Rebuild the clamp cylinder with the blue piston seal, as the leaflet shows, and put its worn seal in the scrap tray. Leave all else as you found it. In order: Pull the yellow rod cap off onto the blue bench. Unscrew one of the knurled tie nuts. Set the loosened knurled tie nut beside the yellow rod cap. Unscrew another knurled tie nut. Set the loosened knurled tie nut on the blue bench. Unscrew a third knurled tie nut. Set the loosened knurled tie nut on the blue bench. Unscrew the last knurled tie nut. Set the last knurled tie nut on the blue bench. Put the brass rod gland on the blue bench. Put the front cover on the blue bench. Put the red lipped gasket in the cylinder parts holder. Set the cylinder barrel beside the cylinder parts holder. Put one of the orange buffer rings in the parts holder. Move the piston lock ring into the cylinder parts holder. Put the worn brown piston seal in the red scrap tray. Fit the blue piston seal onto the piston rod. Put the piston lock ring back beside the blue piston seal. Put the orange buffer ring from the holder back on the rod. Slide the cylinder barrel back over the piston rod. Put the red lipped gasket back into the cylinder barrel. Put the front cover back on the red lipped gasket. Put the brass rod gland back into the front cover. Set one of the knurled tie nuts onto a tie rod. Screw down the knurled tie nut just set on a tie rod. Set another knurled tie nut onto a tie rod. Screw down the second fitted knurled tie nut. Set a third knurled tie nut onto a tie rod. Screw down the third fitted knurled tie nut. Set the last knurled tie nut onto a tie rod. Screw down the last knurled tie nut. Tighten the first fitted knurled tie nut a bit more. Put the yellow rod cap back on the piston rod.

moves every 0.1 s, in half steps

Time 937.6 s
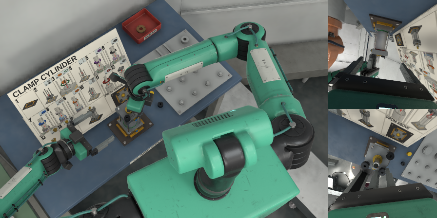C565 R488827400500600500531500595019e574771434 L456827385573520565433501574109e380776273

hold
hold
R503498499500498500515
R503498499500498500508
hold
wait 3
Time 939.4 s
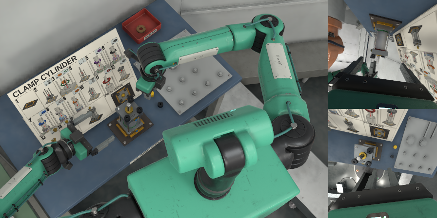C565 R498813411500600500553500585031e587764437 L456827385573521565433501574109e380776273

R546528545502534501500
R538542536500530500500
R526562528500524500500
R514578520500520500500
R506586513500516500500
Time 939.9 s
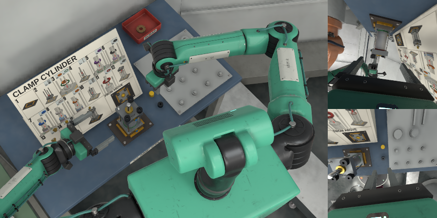C565 R506827420500600500572500569031e598770434 L456827385573521565433501574109e380776273

R503586510502514501500
R504584506502510501500
R504580501
R503570499e495526490
R501560498e492520493
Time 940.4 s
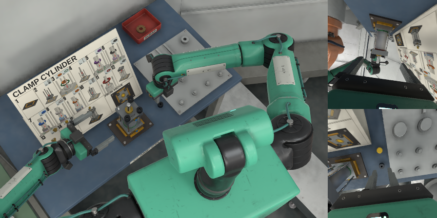C565 R507849422500600501577500563031e598780431 L456827385573521565433501574109e380776273

R501544498
R503530499
R503512499
R503504499
hold
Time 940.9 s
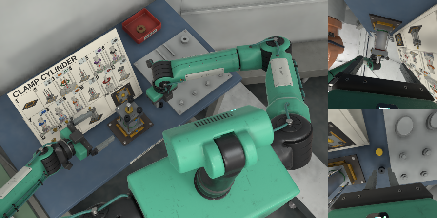C565 R507856422500600501577500564031e598782430 L456827385573521565433501574109e380776273

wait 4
R501500498
R501502496
R501504496
R501506496
R503508497
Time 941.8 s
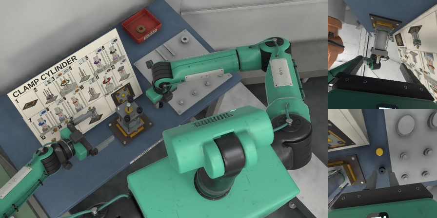C565 R507857421500600501577500563031e597783430 L456827385573521565433501574109e380776273

R503510497
R501508496
R501508496
R501506496
R503504499
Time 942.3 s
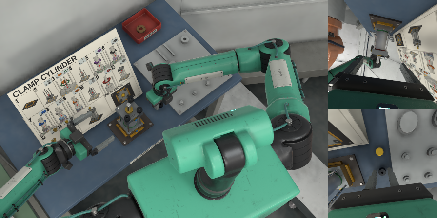C565 R507860421500600501577500563031e597784429 L456827385573521565433501574109e380776273

R502502501
hold
hold
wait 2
R501498498500500500482
hold
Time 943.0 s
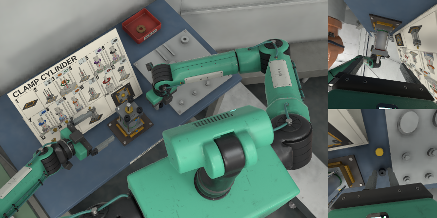C565 R507860421500600501577500564025e597784429 L456827385573521565433501574109e380776273

R503498499
hold
hold
R503498499500500500492
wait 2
R501486498
R501472498
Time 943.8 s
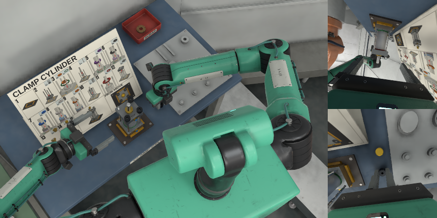C565 R507859421500600501577500563019e597784429 L456827385573521565433501574109e380776273

R500454500
R500438500
R500422500
R501414498
R497414497498492499500
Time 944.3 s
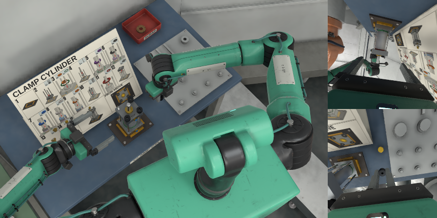C565 R506843421500600501577500563019e598777432 L456827385573520565433501574109e380776273

R492420497500484500500
R490430499500474500500
R487436500500466500500
R486440497500464500500
R484440497500464500500e477462513
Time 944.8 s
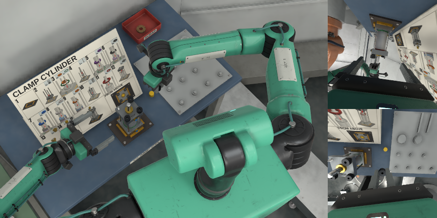C565 R503824421499600501560500580019e595768435 L456827385573520565433501574109e380776273

R479444495500462500500
R473448491500462500500
R472462488500462500500
R472472488500464500500
R472482484500464500500
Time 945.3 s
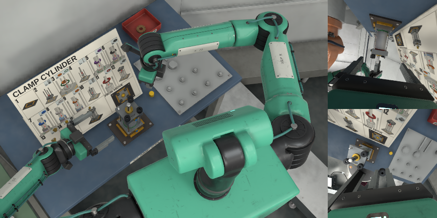C565 R496813419499600501529500596019e587761437 L456827385573520565433501574109e380776273

R469488479500462500500
R468494476500462500500
R466498476500464500500
R464498475499464502500
R464498475499462502500
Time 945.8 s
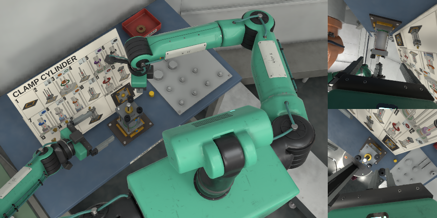C565 R486812413499600500495500600019e576760437 L456827385573520565433501574109e380776273

R464498475500462500500
R464498475502462501500
R464498475501462503500
R466498476499464502500
R468498476500464500500
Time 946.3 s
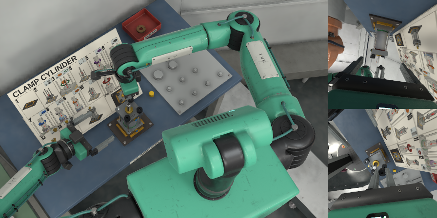C565 R476812406499600500461500592019e565759436 L456827385573520565433501574109e380776273

R469498475500462500500
R470504475500462500500
R475514481500464500500
R488526492499468502500
R499534497499472502500
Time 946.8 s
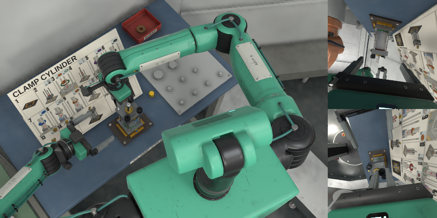C565 R469815401499600500433500574019e556760434 L456827385573520565433501574109e380776273

R504532499500480500500
R503522499500486500500
R503508499
hold
hold
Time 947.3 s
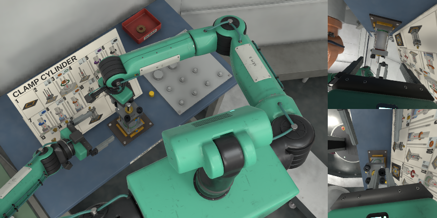C565 R469820401499600499425500566019e557762433 L456827385573520565433501574109e380776273

R503498499
hold
R503500499
hold
R503502499
R503504499
R503504499
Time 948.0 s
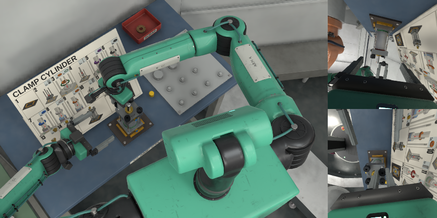C565 R469821401499600499425500566019e557763433 L456827385573520565433501574109e380776273

R503504499502500501500
R503506499
R503506497
R505504497
R505502497
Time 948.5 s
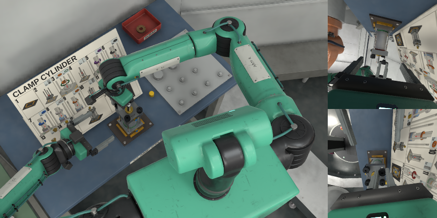C565 R469823401499600500425499566019e557763433 L456827385573520565433501574109e380776273

R504502499
hold
hold
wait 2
R502498501
hold
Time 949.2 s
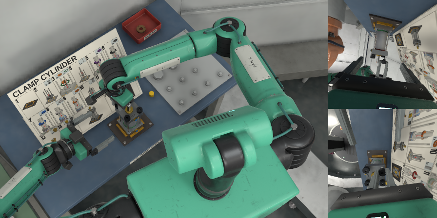C565 R469823401499600500425499567019e557764433 L456827385573520565433501574109e380776273

R503500499498500499500
R503502499
R503502499
hold
R503500499
R503500497
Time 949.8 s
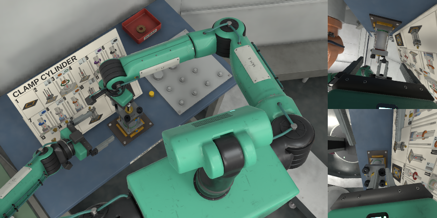C565 R469824401499600499425500567019e557764433 L456827385573520565433501574109e380776273

R503500497
R501500498
R501502498500500500500
R503498499
hold
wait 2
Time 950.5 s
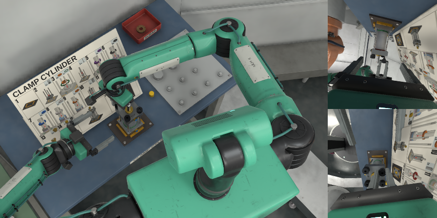C565 R469824401500600500425500567019e556764433 L456827385573520565433501574109e380776273

hold
hold
R501498498
R500498500
R502496501
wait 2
R502500501
hold
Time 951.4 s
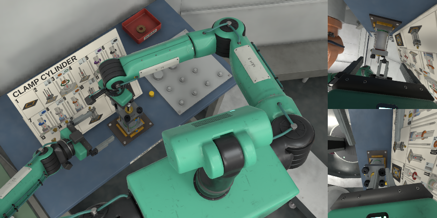C565 R468824402500600499425500567019e556764433 L456827385573520565433501574109e380776273

R503500499
R503498499
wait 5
R504498499
hold
R505498497
hold
R503498499
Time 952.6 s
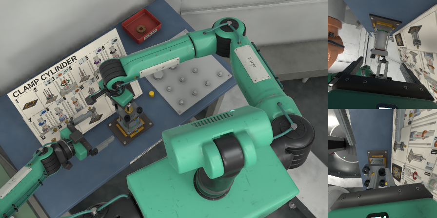C565 R469824402500600499425500567019e557764433 L456827385573520565433501574109e380776273

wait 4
R504498499
R504500499
hold
hold
R503500499
hold
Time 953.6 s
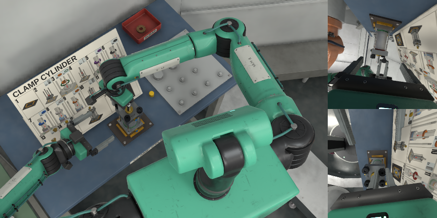C565 R469824402500600499425500567019e557764433 L456827385573520565433501574109e380776273

hold
R504500499
hold
R504500499
hold
R502500501
R503502499
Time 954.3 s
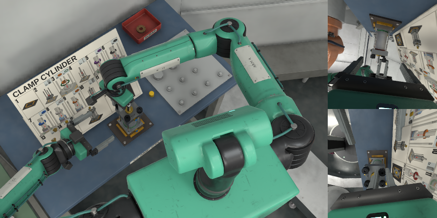C565 R469825402500600499425500567019e557764433 L456827385573520565433501574109e380776273

hold
R502500501
R502500501
hold
R503500499
hold
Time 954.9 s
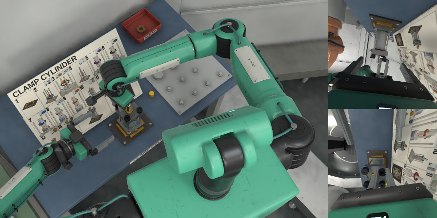C565 R469826402500600499425500567019e557765433 L456827385573520565433501574109e380776273

R503500499
hold
R503500499
hold
R503500499
hold
R503500499
R503502499
hold
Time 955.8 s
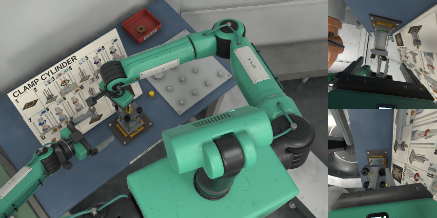C565 R469826402500600499425500567019e557765433 L456827385573520565433501574109e380776273

R503498499
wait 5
R502498501
R502500501500506500500
R502500501500530500500
R502500501500562500500
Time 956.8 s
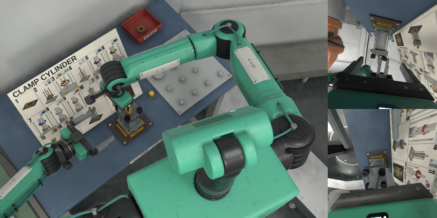C565 R469826402500600499436500577019e557766432 L456827385573520565433501574109e380776273

R502500501500590500500
R503500499502606501500
R503500499502612501500
R502500501500614500500
R502502501500614500500
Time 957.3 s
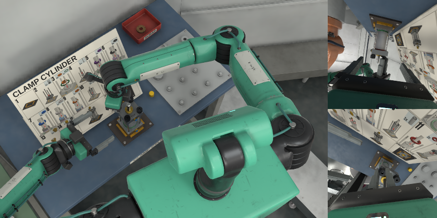C565 R469826402500600500528500596019e557771431 L456827385573520565433501574109e380776273

R504502501500614500500
R502500501502612501500
R502500501502600501515
R502500501500562500508
R503500499500524500500
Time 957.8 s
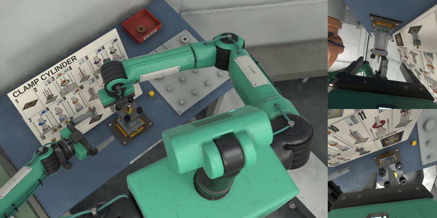C565 R469827402500600500588500548027e558778429 L456827385573521565433501574109e380776273

R503498497
R503498497500494500500
R503498499500468500500
R503498499500438500500
R503498499500412500500
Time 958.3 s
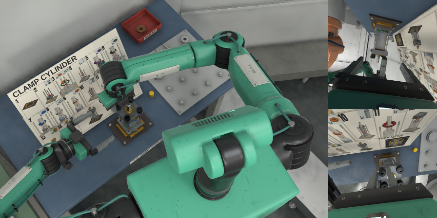C565 R469827402500600501570499572027e558776430 L456827385573520565433501574109e380776273

R503498499500394500500
R504496499500386500500
R504496499500386500500
R503498499500386500500
R502498501497386501500
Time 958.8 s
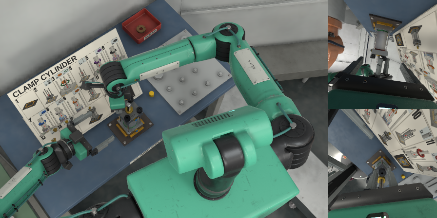C565 R469827402500600501474499597027e557768432 L456827385573520565433501574109e380776273

R503498499498390499500
R503498499500400500500
R503498497500436500500
R503498499
hold
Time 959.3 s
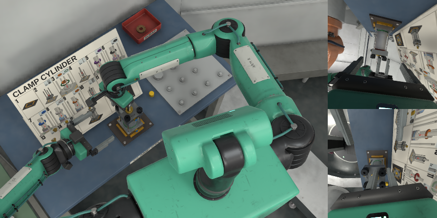C565 R469827402500600500425500566027e556764433 L456827385573520565433501574109e380776273

R503498499499500502486
R503498499
hold
hold
R502498501500506500500
R502498501500532500492
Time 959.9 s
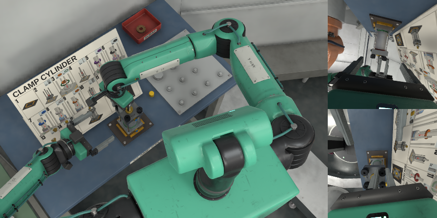C565 R469827401499600500426500567020e557765433 L456827385573520565433501574109e380776273

R502498501500562500500
R502498501500590500500
R502498501500606500500
R503498499502612501500
R503498499502614501500
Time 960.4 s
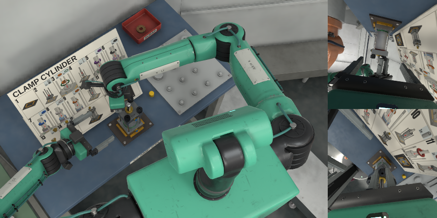C565 R469827402500600500497500600020e557769432 L456827385573520565433501574109e380776273

R503498499500614500500
R504498501500614500500
R504500501500610500500e502534488
R502500501500600500515
R502500501502564501507
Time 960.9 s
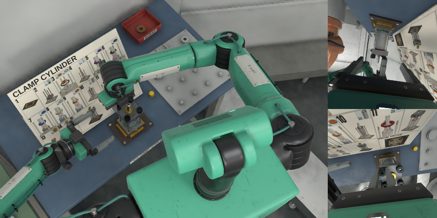C565 R469827402500600500583500556028e558777429 L456827385573520565433501574109e380776273

hold
R503498497500504500500
R503498497500494500500
R503498499500468500500
R503498499500438500500
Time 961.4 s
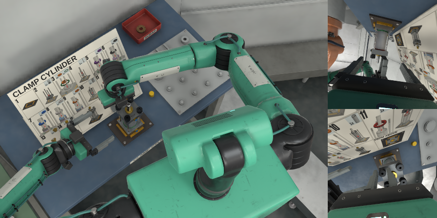C565 R469827402500600501583500555027e558777429 L456827385573520565433501574109e380776273

R503498499500412500500
R503498499500394500500
R503498499500386500500
R503498499500386500500
R503498499500386500500
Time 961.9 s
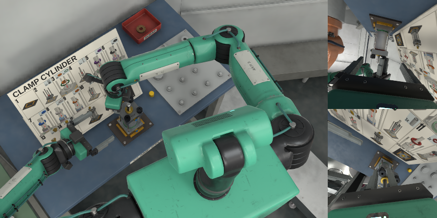C565 R469827402500600501506499600027e557770431 L456827385573520565433501574109e380776273

R503496499500386500500
R503496499498388499500
R503496499498400499500
R503498499500438500500
R503498499499476502500
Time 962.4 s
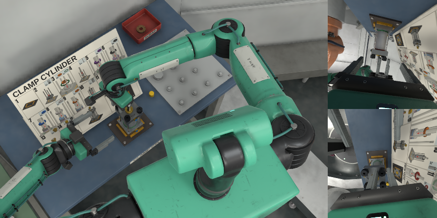C565 R469827402500600500427500568027e556764433 L456827385573520565433501574109e380776273

hold
R504498499500500500487
hold
hold
hold
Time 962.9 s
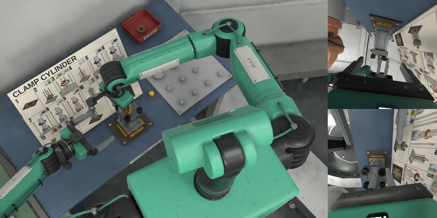C565 R469826402500600500425500566020e556764433 L456827385573520565433501574109e380776273

R503498499500506500500
R503498499500532500492
R503498499500562500500
R502498501500588500500
R502498501500606500500
